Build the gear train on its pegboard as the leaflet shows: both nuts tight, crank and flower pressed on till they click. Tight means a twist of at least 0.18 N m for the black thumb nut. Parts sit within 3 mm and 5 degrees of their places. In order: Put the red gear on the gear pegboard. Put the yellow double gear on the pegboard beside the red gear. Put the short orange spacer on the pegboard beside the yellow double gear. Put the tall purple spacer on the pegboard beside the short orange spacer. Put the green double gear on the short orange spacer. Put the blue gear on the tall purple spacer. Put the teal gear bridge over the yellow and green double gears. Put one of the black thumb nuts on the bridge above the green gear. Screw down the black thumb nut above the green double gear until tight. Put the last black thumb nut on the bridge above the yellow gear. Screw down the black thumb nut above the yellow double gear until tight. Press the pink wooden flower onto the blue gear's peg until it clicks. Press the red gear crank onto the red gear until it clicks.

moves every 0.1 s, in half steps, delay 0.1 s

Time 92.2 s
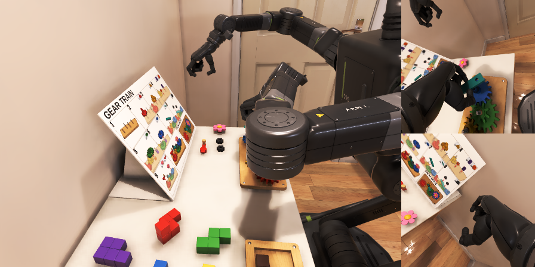C530 R496572495500600499403499476029t516517607i516577608m506544574r490540566l479539560e593525530 L541596426500600501556501417010t518471607i518437608m506455562r490457556l478458551e528552331

L502498429499464498500
L501504428497464500500
L503514433498466501500
L504526453500474500500
L504532476499486498500
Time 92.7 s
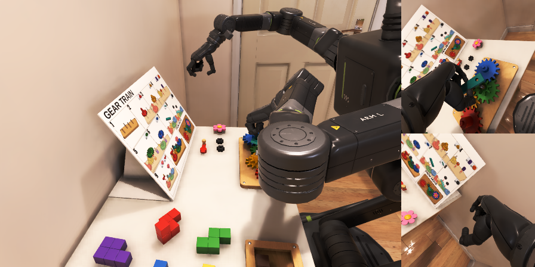C530 R496572495500600499403499476029t516517607i516577608m506544574r490540566l479539560e593525530 L541598408500600501580501440010t518471607i518437608m506455562r490457556l478458551e531553320

L504522489497494500500
hold
L502500499
hold
L502498499
hold
